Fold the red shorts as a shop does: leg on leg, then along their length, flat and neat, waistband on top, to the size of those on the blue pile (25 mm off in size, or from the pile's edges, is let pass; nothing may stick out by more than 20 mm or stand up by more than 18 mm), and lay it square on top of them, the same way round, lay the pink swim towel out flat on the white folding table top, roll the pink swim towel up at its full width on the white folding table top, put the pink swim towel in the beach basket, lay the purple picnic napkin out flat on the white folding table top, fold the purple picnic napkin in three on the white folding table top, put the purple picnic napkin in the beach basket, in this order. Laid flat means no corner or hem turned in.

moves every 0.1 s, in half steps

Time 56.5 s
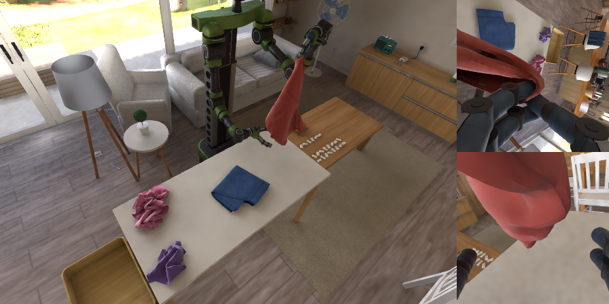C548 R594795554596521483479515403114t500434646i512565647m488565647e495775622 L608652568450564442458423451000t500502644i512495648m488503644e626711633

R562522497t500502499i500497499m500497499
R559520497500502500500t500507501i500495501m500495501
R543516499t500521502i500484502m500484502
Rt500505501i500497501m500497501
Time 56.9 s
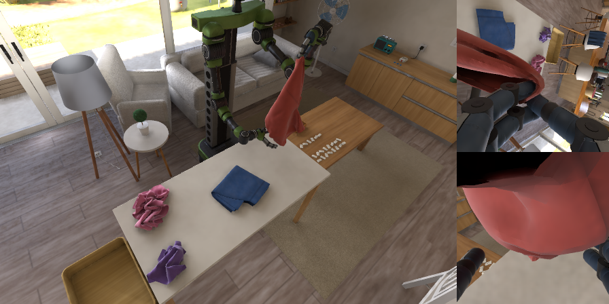C548 R602798553596521482479515403093t500446647i512556648m488556648e499774618 L608651568450564442458423451000t500502644i512495648m488503644e626711633

Rt500495499i500503499m500503499
Ri500508498m500508498
hold
hold
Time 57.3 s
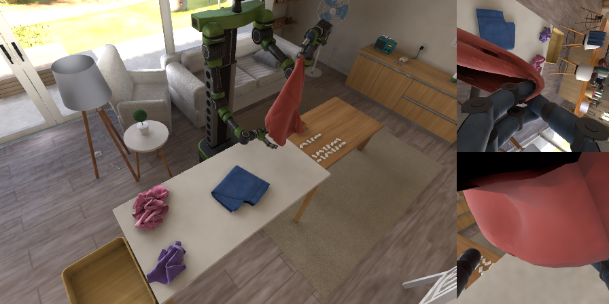C548 R603799553596521482479515403108t500437646i512562647m488562647e499774618 L608651568450564442458423451000t500502644i512495648m488503644e626711633

hold
Rt500504500i500495500m500495500
hold
Ri500495500m500495500
Rt500504499i500495500m500495500
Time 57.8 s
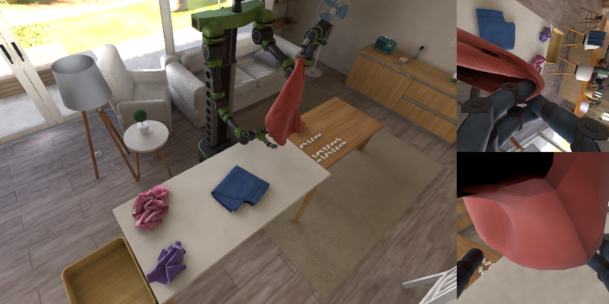C548 R603799553596521482479515403099t500441646i512557646m488557646e499774618 L608651568450564442458423451000t500502644i512495648m488503644e626711633

Ri500495500m500495500
Rt500504500i500495500m500495500
Rt500505500i500495500m500495500
Rt500506500i500495500m500495500
Rt500505500i500494500m500494500
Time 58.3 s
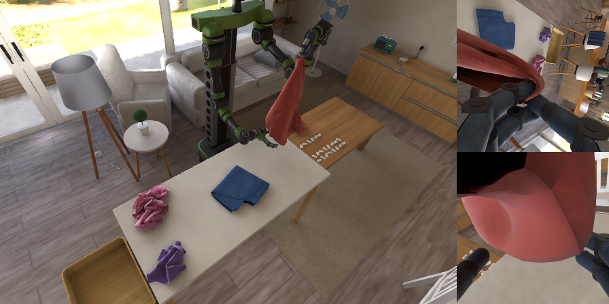C548 R603799553596521482479515403086t500448645i512550646m488550646e499774618 L608651568450564442458423451000t500502644i512495648m488503644e626711633

Rt500505500i500494500m500494500
Rt500506500i500495500m500495500
Ri500495500m500495500
Rt500505500i500495500m500495500
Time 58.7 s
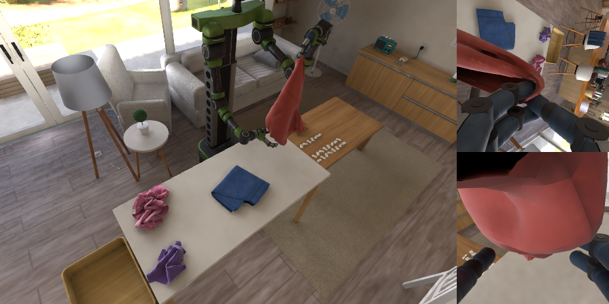C548 R603799553596521482479515403074t500453645i512544646m488544646e499774618 L608651568450564442458423451000t500502644i512495648m488503644e626711633

Rt500505500i500495500m500495500
Rt500505500i500495500m500495500
Rt500505500i500495500m500495500
Rt500505500i500495500m500495500
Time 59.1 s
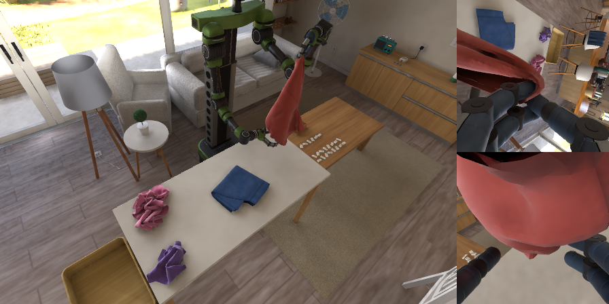C548 R603799553596521482479515403063t500459645i512539646m488539646e499774618 L608651568450564442458423451000t500502644i512495648m488503644e626711633

Rt500505500i500495500m500495500
Rt500505500i500495500m500495500
Rt500505500i500495500m500495500
Rt500505500i500495500m500495500
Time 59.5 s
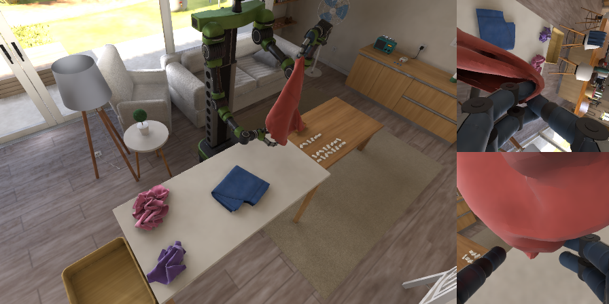C548 R603799553596521482479515403051t500465645i512533646m488533646e499774618 L608651568450564442458423451000t500502644i512495648m488503644e626711633

Rt500505500i500495500m500495500
Rt500505500i500495500m500495500
Rt500505500i500495500m500495500
Rt500505500i500495500m500495500
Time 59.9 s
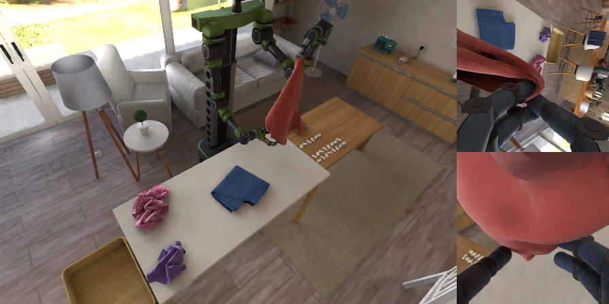C548 R603799553596521482479515403040t500470645i512528646m488528646e499774618 L608651568450564442458423451000t500502644i512495648m488503644e626711633

Rt500505500i500495500m500495500
Rt500505500i500495500m500495500
Rt500505500i500495500m500495500
Rt500505500i500495500m500495500
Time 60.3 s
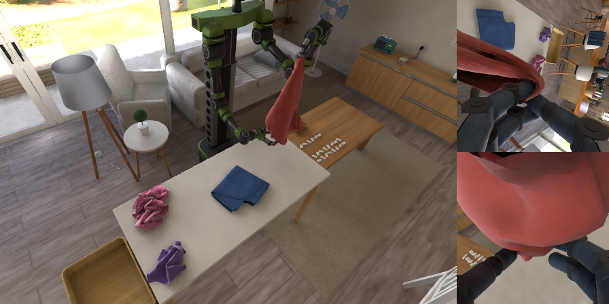C548 R603799553596521482479515403029t500476645i512522646m488522646e499774618 L608651568450564442458423451000t500502644i512495648m488503644e626711633

Rt500505500i500495500m500495500
Rt500505500i500495500m500495500
Rt500505500i500495500m500495500
Rt500505500i500495500m500495500
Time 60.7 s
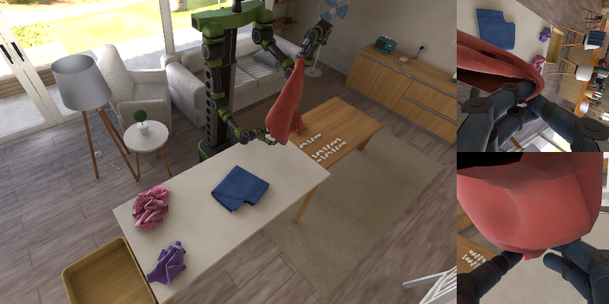C548 R603799553596521482479515403018t500482645i512517647m488517646e499774618 L608651568450564442458423451000t500502644i512495648m488503644e626711633

Rt500505500i500495500m500495500
Rt500505500i500495500m500495500
Rt500505500i500495500m500495500
Rt500505500i500495500m500495500
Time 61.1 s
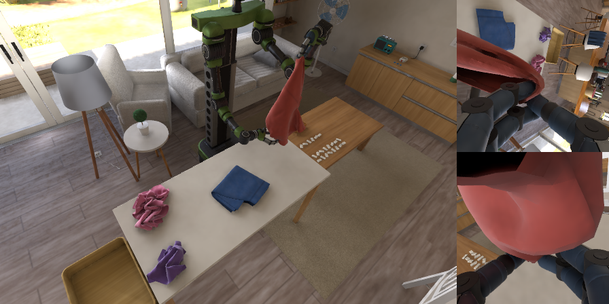C548 R603799553596521482479515403006t500488645i512511647m488511647e499774618 L608651568450564442458423451000t500502644i512495648m488503644e626711633

Rt500505500i500495500m500495500
Rt500505500i500495500m500495500
Rt500505500i500495500m500495500
Rt500505500i500494500m500495500
Rt500506499i500494499m500494499
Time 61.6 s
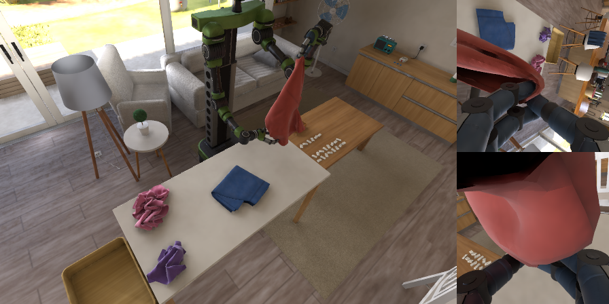C548 R603799553596521482479515403000t500492646i512508647m488507647e499774618 L608651568450564442458423451000t500502644i512495648m488503644e626711633

Rt500502499i500492499m500493499
Rt500515492i500488494m500488494
Rt500527484i500478488m500479489
Rt500536476i500472483m500473483
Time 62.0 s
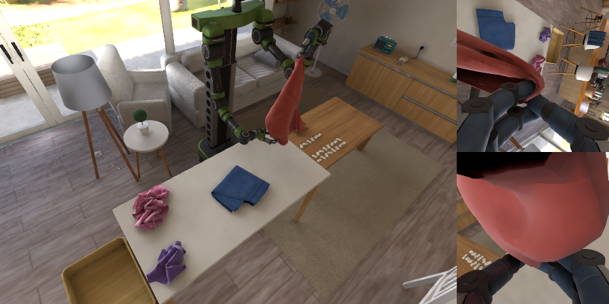C548 R603799553596521482479515403000t500493646i512505648m488504647e499774618 L608651568450564442458423451000t500502644i512495648m488503644e626711633

Rt500534477
hold
R488488494504500499500 L507510512
R474470483508502501500 L519522521500500497500
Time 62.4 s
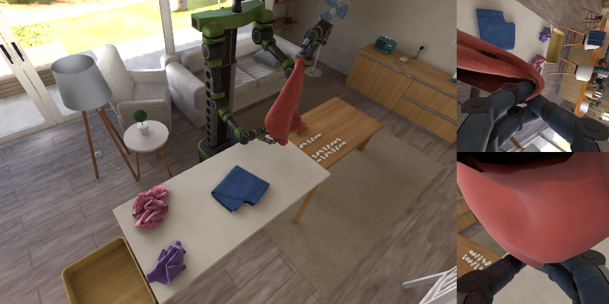C548 R603798553596521482479515403000t500494645i512505647m488504647e499774618 L608652569450564442458423451000t500502644i512495648m488503644e626711633

R459456471514504502500 L531534529
R453448466517504502500 L537538534502500496500
R450446466518504504500 L539542536503500498500
R449446464518504504500 L539540536505500496500
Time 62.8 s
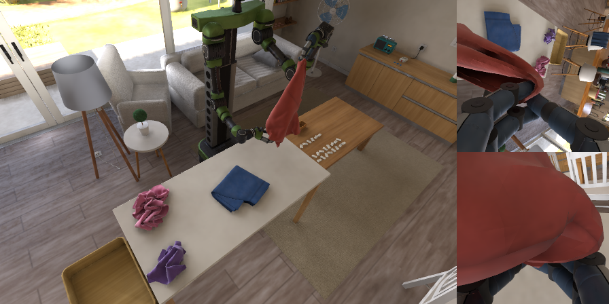C548 R597792549596523482477522405000t500494645i512505647m488504647e498774617 L613657572451565443457424451000t500502644i512495648m488503644e629716638

R450446463518506504500 L537542534
R449446461517506502500 L537542534505500496500
R450444463517506502500 L537542534505500496500
R450444463518504501500 L539542536505502496500
